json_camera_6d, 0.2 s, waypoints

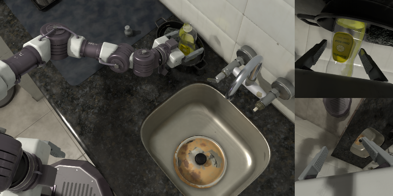R -191 170 629, 10 38 92, 11 -92 37, 104. L 158 -208 1153, 75 -40 52, -62 -70 36, 98. Camera 1935, -11 -38 -92
{"right": {"position": [-0.191, 0.170, 0.629], "rotation": [-0.989, -0.060, 0.137, 0.107, -0.923, 0.369], "gripper": 0.104}, "left": {"position": [0.158, -0.208, 1.153], "rotation": [-0.217, 0.590, 0.778, -0.619, -0.699, 0.357], "gripper": 0.098}}

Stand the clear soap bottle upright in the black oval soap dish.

{"right": {"position": [-0.191, 0.170, 0.629], "rotation": [-0.989, -0.060, 0.138, 0.107, -0.924, 0.368], "gripper": 0.104}, "left": {"position": [0.157, -0.207, 1.152], "rotation": [-0.217, 0.590, 0.778, -0.620, -0.699, 0.357], "gripper": 0.098}}
